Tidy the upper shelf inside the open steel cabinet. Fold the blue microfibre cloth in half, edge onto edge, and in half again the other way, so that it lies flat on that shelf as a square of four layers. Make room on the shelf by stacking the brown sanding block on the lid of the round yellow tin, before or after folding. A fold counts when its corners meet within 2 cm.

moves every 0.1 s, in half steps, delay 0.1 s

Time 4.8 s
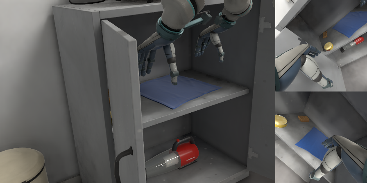C521 R564570515501600500440500580093t515490622i521603619m504605623r487605619l472601598e593441475 L511561437500600500560500420093t515510622i521397619m504395623r487394619l472398598e521428412

hold
R500504500 L500504500
R500514500e500514500 L500514500e500514500
R500528500e500528500 L500528500e501528498
R500540500e500540500 L500540500e500540500
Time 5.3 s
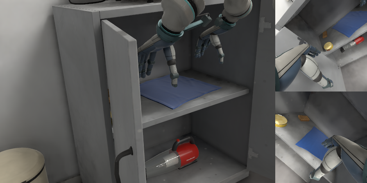C521 R564573515501600500440500580093t515490622i521603619m504605623r487605619l472601598e593442476 L511563437500600500560500420093t515510622i521397619m504395623r487394619l472398598e521429412

R500550500e497548503 L500550500e496550507
R500550500e497550503 L500550500e496550507
R500544500e498544501 L500544500e499544502
R500540500e500540500 L500540500e500540500
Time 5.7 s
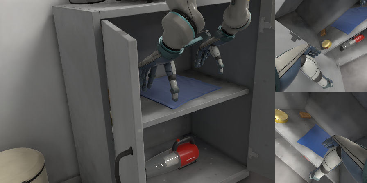C521 R564583515501600500440500580093t515490622i521603619m504605623r487605619l472601598e592452476 L511574437500600500560500420093t515510622i521397619m504395623r487394619l472398598e520439413

R500540500e500540500 L500540500e500540500
R500540500e500542500 L500540500e500542500
R500540500e500540500 L500540500e500540500
R500538500e500538500 L500538500e500538500
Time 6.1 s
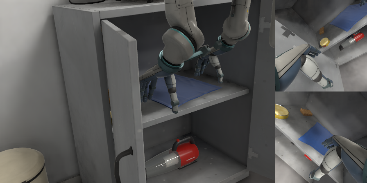C521 R564593515501600500440500580093t515490622i521603619m504605623r487605619l472601598e592463476 L511584437500600500560500420093t515510622i521397619m504395623r487394619l472398598e520450413

R500536500e500538500 L500536500e502536499
R500538500e502538499 L500538500e501538498
R500542500e500542500 L500542500e499542498
R500538500e501538498 L500538500e501538498
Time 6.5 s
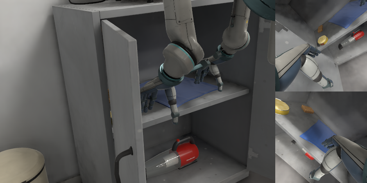C521 R564600515501600500440500580093t515490622i521603619m504605623r487605619l472601598e592469476 L511591437500600500560500420093t515510622i521397619m504395623r487394619l472398598e520457413

R500528500e505530494 L500528500e507528490
R500514500 L500514500
hold
hold
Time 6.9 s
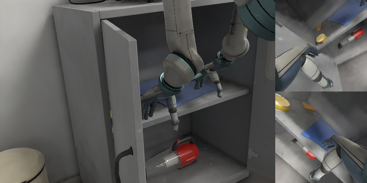C521 R564605515501600500440500580093t515490622i521603619m504605623r487605619l472601598e593475475 L511596437500600500560500420093t515510622i521397619m504395623r487394619l472398598e521463412

hold
hold
R508498521t500502500i500498501m500498500r500498500l500499501 Lt500498500i500502501m500502500r500502500l500502501
R519496544500498500500t500512500i500489503m500488500r500488500l500492504 Lt500488500i500511503m500512500r500512500l500508504
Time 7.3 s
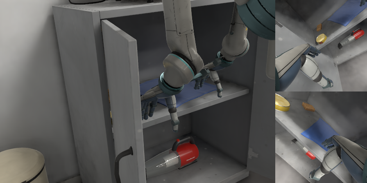C521 R564605515501600500440500580093t515490622i521603619m504605623r487605619l472601598e593475476 L511596437500600500560500420093t515510622i521397619m504395623r487395619l472399598e521463412

R530494568m500488500l500492504 Lr500512500
R538494583500496500500t500511500i500490503m500489500r500490499l501492504 Lt500489500i500510503m500511500r500511500l500506503
R541492590501496502500t500512500i500491502m500488500r500490500l501493503 Lt500488500i500509502m500512500r500511500l500506502
R542492594501496502500t500511500i500483501m500488500r500488500l500493503 Lt500489500i500517501m500512500r500511500l500507503
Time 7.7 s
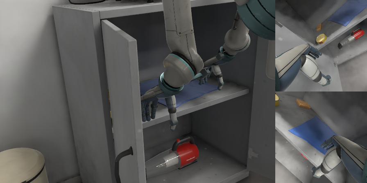C521 R571604531501600500438500579073t515503622i521591622m504592623r488592619l472592603e603476485 L511596437500600500560500420073t515497622i521409622m504408623r488408620l472407603e521463412

R541494592t500509500i500487500m500488500r500488500l500490503 Lt500491500i500513500m500512500r500511500l500507503
R542494594t500506500i500492500m500488500r500489500l500489503 L500500500t500494500i500508500m500512500r500511500l501506502
R538496587t500505500i500492500m500489500r500489500l501489502 Lt500495500i500508500m500511500r500512500l501510502
R535498579t500505500i500495500m500494500r500495500l500491501 Lt500495500i500505500m500506500r500506500l500511502
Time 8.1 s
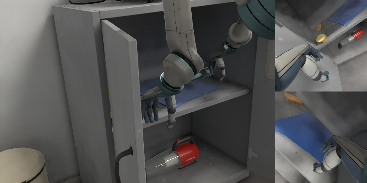C521 R581603553500600500437500578044t515515622i521575623m504574623r488575620l472578607e625482498 L511596437500600500560500420044t515485622i521425623m504426623r488425620l473417606e521463412

R528498563t500507500i500495500m500496500r500495500 Lt500493500i500505500m500504500r500504500l500510502
R520498542t500508500 Lt500492500l500506501
R509498523t501506498i500493499m500496499 Lt500499499i500505499m500503499
Rt500504500i500499500m500500499 Lt501486495i499510498m500505498
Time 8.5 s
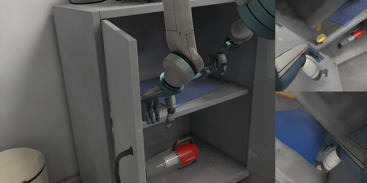C521 R586602563501600500437500578032t515523622i521570623m504570623r488571620l472573607e634487501 L511596437500600500560500420033t515477622i521430623m504430623r488429620l473427608e521463412

Rm500501500 Lt500498500i500499500m500499500
Li500496501m500498501
R500500500
L503502503499500498500
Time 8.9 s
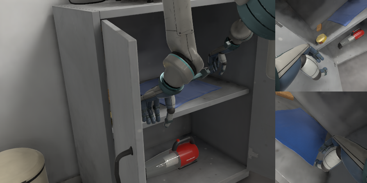C521 R585602563500600500437500578029t515525622i521569623m504570623r488570620l472573607e634488501 L511596437500600500560500420029t515474622i521431623m504430623r488429620l473428608e521463412

L510504514500504494500e501504504
L518508528503508489500e502508508
L529514542504510484500e501512512
L540518551502512479500e501516516
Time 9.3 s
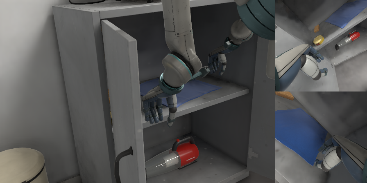C521 R586602563500600500437500578029t515525622i521570623m504570623r488570620l472573607e634488501 L514597441506600501557497418030t515475622i521430623m504430623r488429620l473428608e521463413

L550520558501516473500e499518519
L555522561496518472500e500522523
L559522562492518473500e503524524
L561524561488518474500e503528526
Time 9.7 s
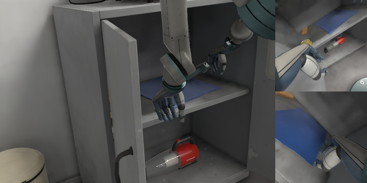C521 R585602563500600500437500578029t515525622i521570623m504570623r488570620l472573607e634488501 L526602454525597497545486412030t515475622i521430623m504430623r488429620l473428608e522467417

L557526561483518478500e503532526
L548524557479516485500e503534526
L540524559479512493500e506534527
L529522565482508503500e508536529
